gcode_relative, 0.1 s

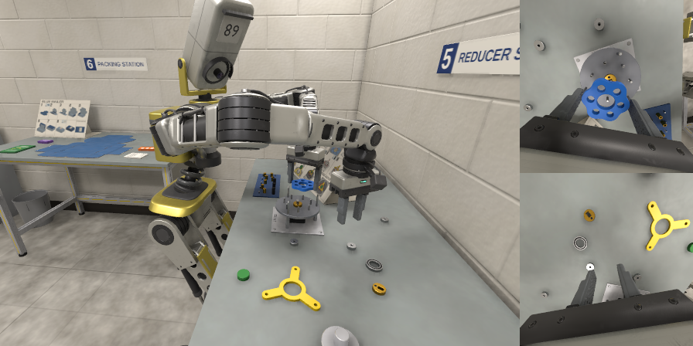R 500 -201 147, 0 0 -100, -83 -56 0, 38. L 372 -12 144, 0 0 -100, -92 39 1, 81. Base. Camera 400 -778 485, -21 90 -38, 97 22 1

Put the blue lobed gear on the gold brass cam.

T2 G91 G1 X-3.5 Y-4.2 Z-7.9 A-0.3 B0.1 C9.2 S71.0
